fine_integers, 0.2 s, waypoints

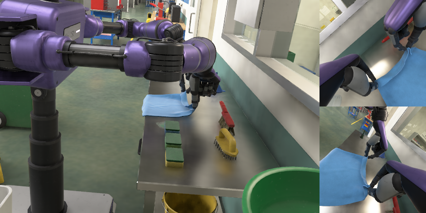R 751 130 923, -1 2 -100, 35 94 2, 0, tips 28 74 215, 28 100 219, 12 79 109, -18 75 98, -39 73 88. L 717 373 923, -15 1 -99, -99 7 15, 0, tips 27 -71 216, 28 -98 218, 12 -79 109, -18 -75 98, -39 -73 89. Camera 522 -1350 1462, 3 93 -36, 100 0 9
75134,12964,92258,-5617,-30732,-307,0,2767,7367,21458,2838,9989,21867,1183,7889,10911,-1760,7529,9773,-3861,7273,8850,71715,37341,92271,20680,-22265,-1694,0,2743,-7113,21561,2823,-9846,21801,1172,-7886,10938,-1788,-7534,9797,-3860,-7287,8886

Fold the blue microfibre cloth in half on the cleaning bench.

78460,12864,90939,-5884,-30936,-543,0,2845,8804,20967,3167,7980,21113,1132,7882,10983,-1814,7531,9791,-3779,7272,8865,74938,37281,91118,21074,-22482,-947,0,2853,-8929,20902,3137,-7932,21091,1158,-7904,10959,-1836,-7556,9725,-3769,-7276,8885
